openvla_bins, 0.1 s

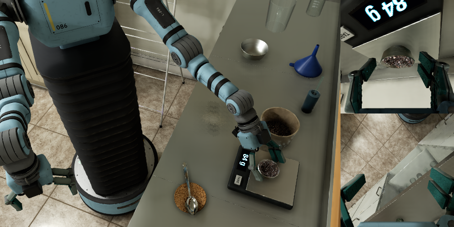R -308 210 775, 1 63 77, 92 -31 24, 120. L 303 167 955, 44 86 26, 75 -52 41, 86. Camera 915, -1 -64 -77

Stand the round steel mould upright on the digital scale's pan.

128 128 128 128 128 128 255 126 122 125 128 128 128 182
